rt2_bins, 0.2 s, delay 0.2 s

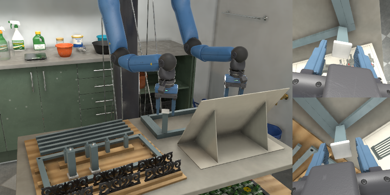R 503 -142 978, 0 0 -100, 63 78 1, 55. L 566 212 985, -1 -1 -100, 63 78 -1, 55. Base. Camera 1412 -826 1492, -78 50 -37, 53 85 2

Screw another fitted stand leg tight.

0 128 128 127 128 128 129 255 128 128 128 128 128 127 254 128 128 128
